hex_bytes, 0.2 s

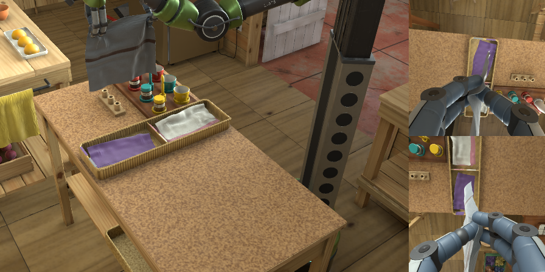R -140 628 1394, -4 100 -3, 67 0 -74, 0, tips 0 -3 142, 12 3 144, -12 4 145. L -293 629 1287, -3 100 4, -57 -6 82, 0, tips 0 4 146, 12 -2 147, -12 -5 148. Base. Camera 1183, 2 61 79, 100 -3 0

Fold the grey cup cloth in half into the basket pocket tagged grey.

7F3812805800800800FFF80080080080080080080080080080C7F0805800800800FFF8008008008008008008008008008007FC7FD
